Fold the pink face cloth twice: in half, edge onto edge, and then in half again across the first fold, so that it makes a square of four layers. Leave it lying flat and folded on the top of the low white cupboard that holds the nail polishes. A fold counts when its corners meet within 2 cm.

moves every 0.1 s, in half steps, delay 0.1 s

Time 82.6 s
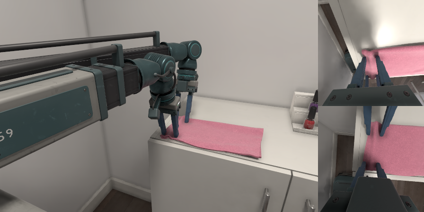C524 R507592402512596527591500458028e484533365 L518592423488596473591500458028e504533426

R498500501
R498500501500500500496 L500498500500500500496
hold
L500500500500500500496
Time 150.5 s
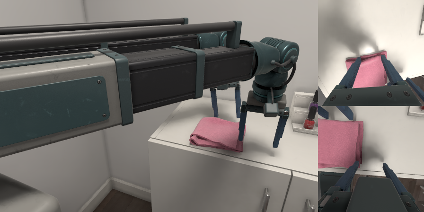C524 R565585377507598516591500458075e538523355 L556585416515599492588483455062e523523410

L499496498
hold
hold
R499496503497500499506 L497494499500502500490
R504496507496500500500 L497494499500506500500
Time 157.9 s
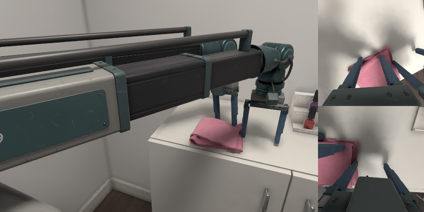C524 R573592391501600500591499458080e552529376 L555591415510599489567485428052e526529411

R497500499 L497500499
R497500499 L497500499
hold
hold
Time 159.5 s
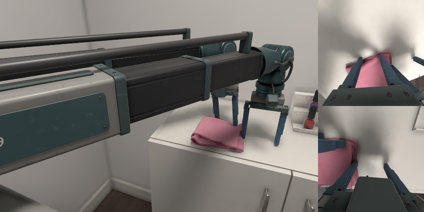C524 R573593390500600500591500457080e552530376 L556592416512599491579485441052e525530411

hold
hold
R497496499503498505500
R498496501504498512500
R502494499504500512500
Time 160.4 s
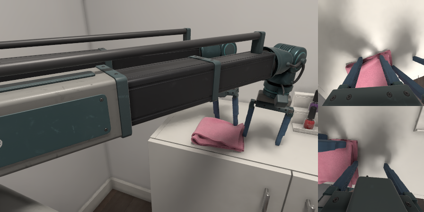C524 R575592391491600504590510458080e558530375 L556592416512599491580485442052e525530411

R510496520
R506496517
R503496514501500497500
R500496509498500492500
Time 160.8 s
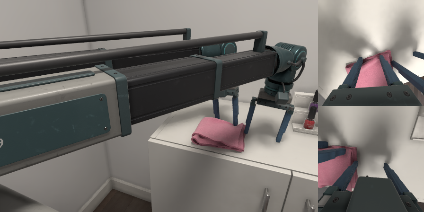C524 R577592395491600504590509458080e561530379 L556592416512599491580485442052e525530411

R498496501494500488500
R497496499494500488500
R497496499495500487500
R500496500496500488500
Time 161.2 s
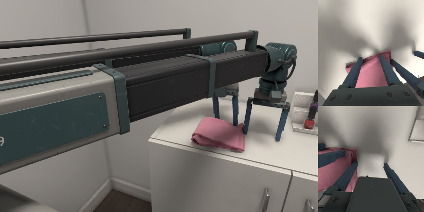C524 R577593396500600500591500458080e557530382 L556592416512599491580485442052e525530411

R500494500495500491500
hold
hold
hold
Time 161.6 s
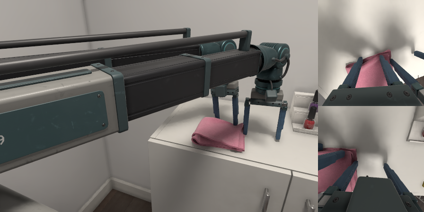C524 R577592396504600498591496458080e554530383 L556592416512599491580485442052e525530411

hold
R499498498
L500498500
hold
L497498499
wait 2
L500498500499496498500
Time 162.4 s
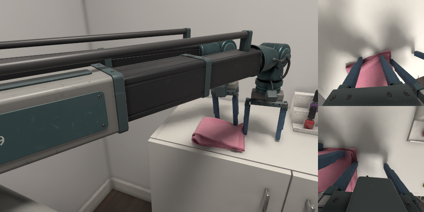C524 R577593396503600498591496458080e554530383 L556592416512599491580485442052e525530411

L501498502499492498500
L499498503499490498500
L499498503499490498500
L499498503501490497500
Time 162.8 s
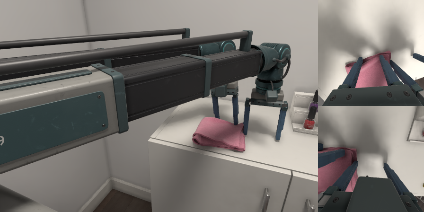C524 R577593396503600498591496458080e554530383 L556592416514599491583483447052e525530411

L501498502502492499500
L501498502500492500500
L501498502500490500500
L501498502500490500500
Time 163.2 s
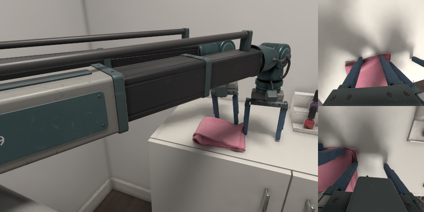C524 R577593396503600498591496458080e554530383 L557592417515599492586483452052e525530411

L501498502500492500500
hold
L498498501499498498500
hold
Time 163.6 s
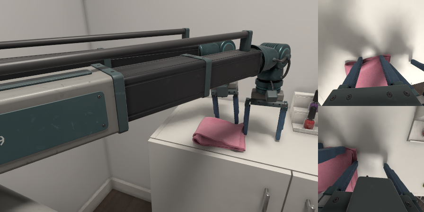C524 R577593396503600498591496458080e554530383 L557592417515599493588483456052e525530411

hold
R500496500 L499496498
R500486500e493490504 L499488498e501490497
R499470498e492474502 L497472499e501474497
R497454499e492462502 L497456499e500462500
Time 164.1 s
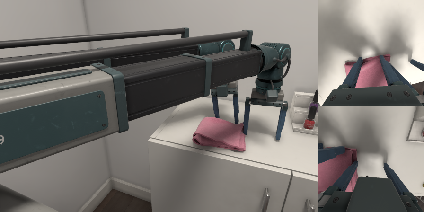C524 R577592396503600498591496458080e554529383 L557591417516598492589483457052e524529411

R496448500e495456503 L497448499e500456500
R497454499e498458501 L497454499e502458499
R499468498e500472500 L497468499e502472499
R499484498
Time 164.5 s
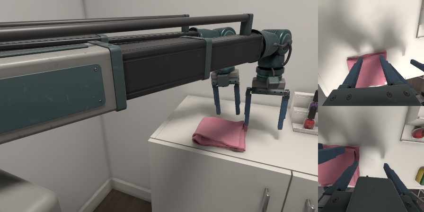C524 R577583396505600498591495458080e553520383 L557582417516598492589482457052e524520411

hold
hold
hold
L494494501500500500504
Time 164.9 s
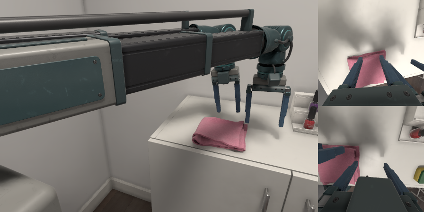C524 R577582396505600498591495458080e554519383 L557581417516598492589482457052e524519411

L489494501501498502509
R497494499500498500500 L480494501
R497494499500496500496 L474496502500498500513
R496496500501492497500 L466496504500496500500
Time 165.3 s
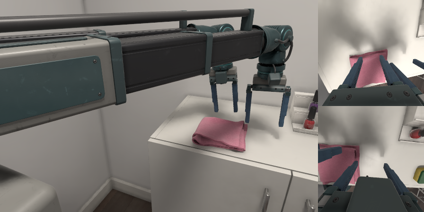C524 R577582396505600498591495459080e554519383 L554581418515599493589483458059e523519411

R495494498501490497492 L460496505501494502504
R494494496500486500500 L454496506501494502500
R493496499500484500496 L448496509501494502504
R493496499502480499500 L442498510501492502500
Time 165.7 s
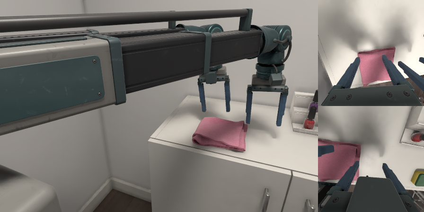C524 R577582396505600498594494467069e552519382 L545581419514599494591484461073e515519411

R490494498501478497496 L438496511501492502504
R489494497499476498500 L434496511500492504500
R490496498499472498496 L429498511500490504500
R490496498502470499500 L428498512502490504500
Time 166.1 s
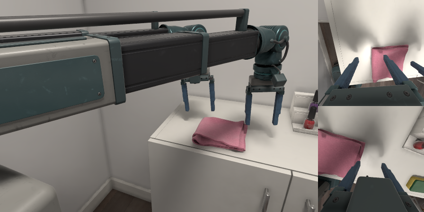C524 R575582396507600499599493485061e550519381 L532581422512599495594487467077e503519412

R488494499502470499497 L424496510502490504500
R489494497501468497500 L422496511500490504500
R487494497501466497496 L419496512500490504500
R487496497502464499500 L419498512502490504500
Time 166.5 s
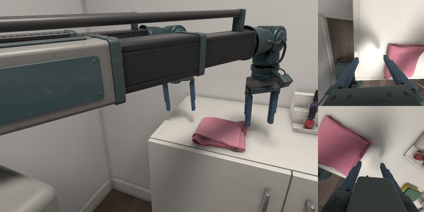C524 R573581395508600502599492509054e548519380 L515581424510599496596490475077e489519413

R487496497502464499496 L417496513502490504500
R487496497501464497500 L417498513500490504500
R488494499501462497500 L417496513500488504500
R487494500501462497500 L419496512502488504500
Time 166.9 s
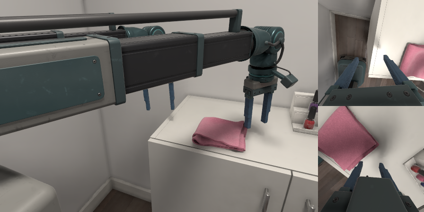C524 R571581395508600505593491536050e545519377 L497581428507600498598492483077e474519414

R487496497501462497500 L419496512502490504500
R487496496502462499500 L419498512500490504500
R487496497502462499500 L421498513500490504500
R487496497501464497500 L428498512502492504500
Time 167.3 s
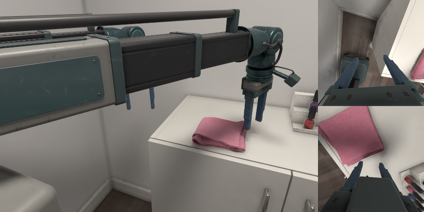C524 R568581395507599508578489562050e543519375 L479581430505600498599495491077e459519415

R487496497501464497500 L429498511501492502500
R487494497501464497500 L433496510501490502500
R487494497501466497500 L436496510502490504500
R487496497502468499500 L442498510500492504500
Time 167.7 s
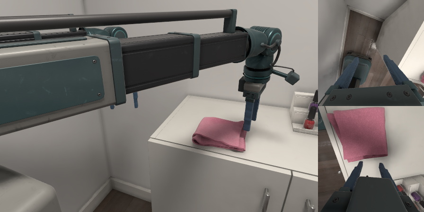C524 R566581394506599511558488581050e541519373 L465581433503600500600497498077e445519416

R490496498502468499500 L448498509499494503500
R490496498501470497500 L454498506501494502500
R490496498501472497500 L455496505
R490496498502476499500 L464496505501496502500
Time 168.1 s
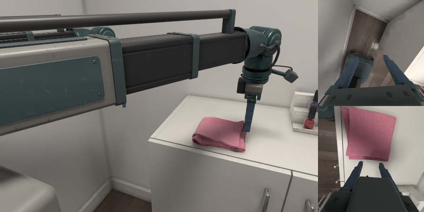C524 R564581394505599513536486592050e540519372 L454582435501600500600499503077e436519417

R492496497500478500500 L472496503
R492496497500480500500 L480498501501498502500
R493496499502482499500 L487498500
R495496498502484499500
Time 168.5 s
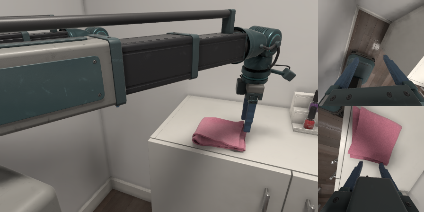C524 R562581394503599514521486597050e540519371 L448582436500600500600500505077e431519417

R495496498499488498500
R495496498499492498500
hold
hold
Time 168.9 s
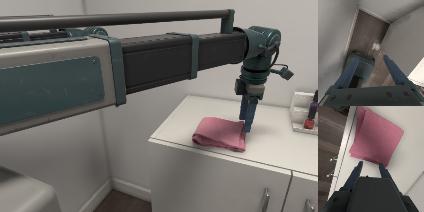C524 R562581394502599514512485598050e539519371 L448582436500600500600500505077e431519417

hold
hold
hold
R499496498
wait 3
R498498501498500501504
R496498502495500503500
R496498502494500501500
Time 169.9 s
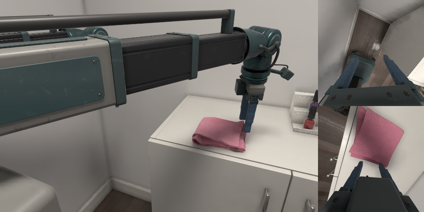C524 R562581394502599514512486598050e540519371 L448582436500600500600500505077e431519417

R496496502494502501500 L497496499
hold
hold
hold
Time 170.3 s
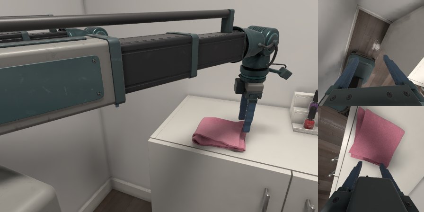C524 R562581394501600510514490599054e540519374 L448581436500600500600500505077e431519417

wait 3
R498498501
R498506501e500510500 L499508498e501510502
R499522498e500524500 L499522498e501524502
R499530498e499534498 L497532499e501534502
R499528498e500532500 L498528501e501532502
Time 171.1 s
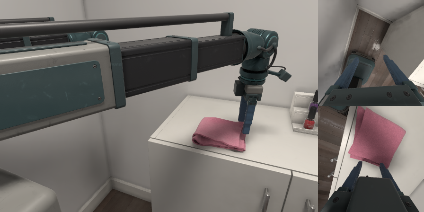C524 R562584395501600510513490599054e540521374 L448584436500600500600500505077e431521417

R497514499 L497516499
L499502498
hold
hold
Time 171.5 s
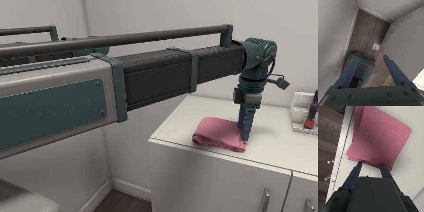C524 R562588394501600510513490599054e540526374 L448588436500600500600500505077e431526417

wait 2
R499498498 L497498499
R499500498 L497500499
R497502499 L497502499
R497504499 L497504499
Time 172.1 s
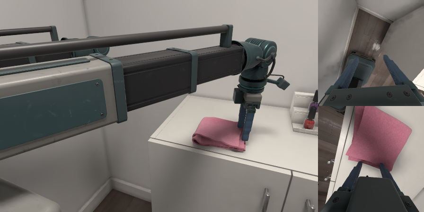C524 R562589394501600510513490599054e540526374 L448589436500600500600500505077e431526417

R497504499 L497506499
R499504498 L500506500
R500504500 L500504500
R498502501 L499504498
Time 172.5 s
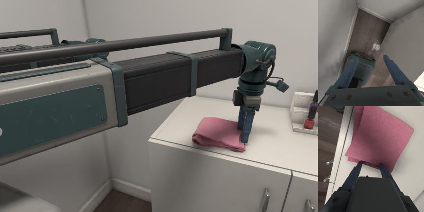C524 R562590394501600510513490599054e540528374 L448591436500600500600500505077e431528417

R497500499
L497500499
R499498498
hold
hold
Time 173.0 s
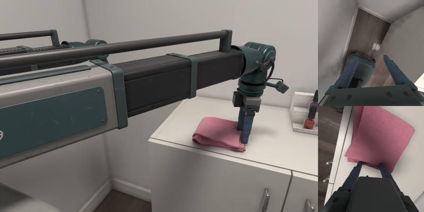C524 R562591394501600510513490599054e540528374 L448591436500600500600500505077e431528417

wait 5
R499496498500500500504
hold
R497496499500500500507
R498496501501500497500
R499496503501500497505
R500496504
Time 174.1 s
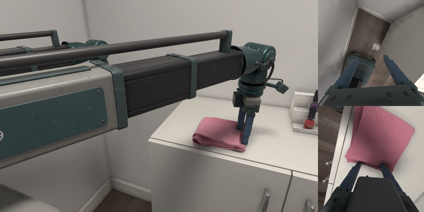C524 R562591395501600510513490599061e540529374 L448591436500600500600500505077e431529417

R500496504500500500504
hold
R499496503
R498496505
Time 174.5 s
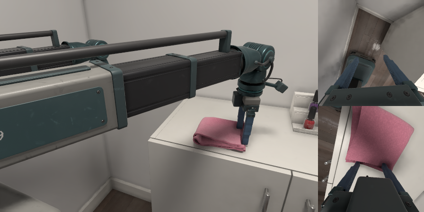C524 R562591395502600509514490599068e540529375 L448591436500600500600500505077e431529417

hold
hold
R499496498500500500500
hold
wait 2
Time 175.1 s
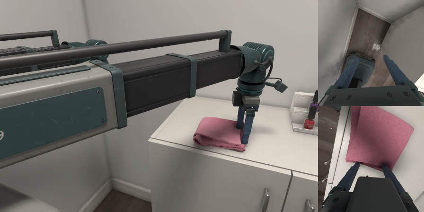C524 R562591396501600509513491599068e540529375 L448591436500600500600500505077e431529417

hold
R498496501502500499503
hold
R498496501500500500506
R499498503
R500496504500500500504
R498496505
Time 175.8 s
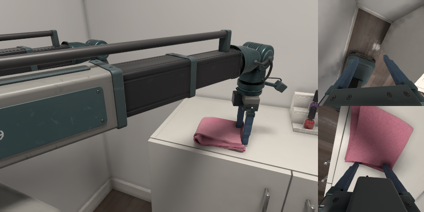C524 R562591396501600509513491599074e541529376 L448591436500600500600500505077e431529417

R499496503500500500500
R499496503
hold
R499496503
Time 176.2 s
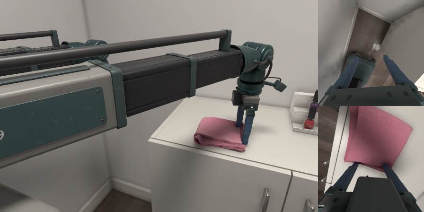C524 R562591397501600508513492599078e541529377 L448591436500600500600500505077e431529417

hold
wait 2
R500492500 L499492498
R500478500e500482500 L499480498e501482502
R498462501e500466500 L499464498e501466502
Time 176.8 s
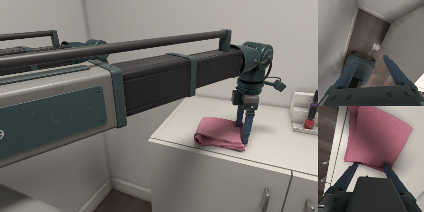C524 R562591397501600508513492599078e541528377 L448591436500600500600500505077e431528417

R497452499e500458500 L497452499e501458502
R497452499e500456500 L497452499e501456502
R499460498e500464500 L497462499e501464502
R499478498 L499478498
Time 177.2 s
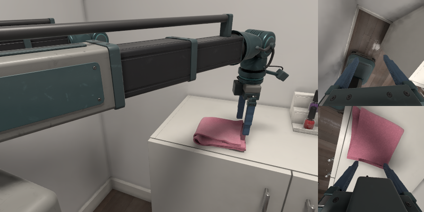C524 R562582397501600509513491599078e541520377 L448583436500600500600500505077e431520417

hold
hold
hold
hold
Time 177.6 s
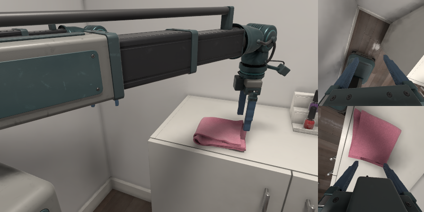C524 R562580397501600509513491599078e541517377 L448580436500600500600500505077e431517417

R498496496500500500482
R497496495500498500500
R496496493
R498496492500498500500
R498496492
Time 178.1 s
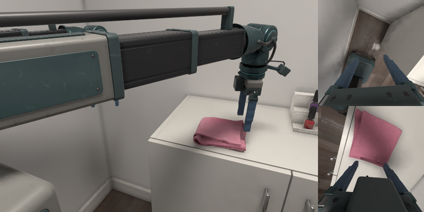C524 R562580396501600509513491599078e541517376 L448580436500600500600500505077e431517417

R497496495500498500500
R498496496
hold
hold
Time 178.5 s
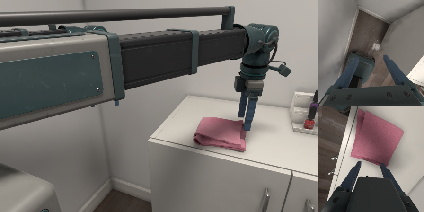C524 R562580395501600509511491599060e541517375 L448580436500600500600500505077e431517417

hold
R497500499 L497502499
R497514499e498518501 L497514499e501518502
R497530499e498532501 L498530501e501532502
R497538499e500540500 L500538500e501540502
